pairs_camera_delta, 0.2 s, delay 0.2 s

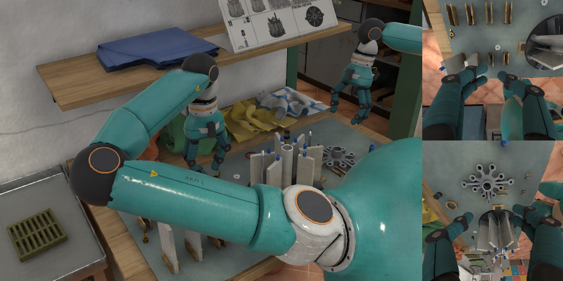R 390 -79 1145, -16 90 41, 51 43 -75, 69, tips 0 -44 146, 12 42 147, -12 43 146. L -7 60 898, 6 84 54, 90 -28 34, 17, tips 0 18 145, 12 -17 146, -12 -17 147. Base. Camera 753, -6 -85 -53

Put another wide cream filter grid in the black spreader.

R: position x=+0 y=+0 z=+0 rotation rx=+0.1 ry=+0.2 rz=+0.0 grip=+1 thumb thumb_x=+0 thumb_y=+0 thumb_z=+0 index index_x=+0 index_y=+1 index_z=+0 | L: position x=-44 y=+55 z=-24 rotation rx=-0.7 ry=-3.7 rz=-2.3 grip=+1 thumb thumb_x=+0 thumb_y=-1 thumb_z=+0 index index_x=+0 index_y=+0 index_z=+0 middle middle_x=+0 middle_y=+0 middle_z=+0
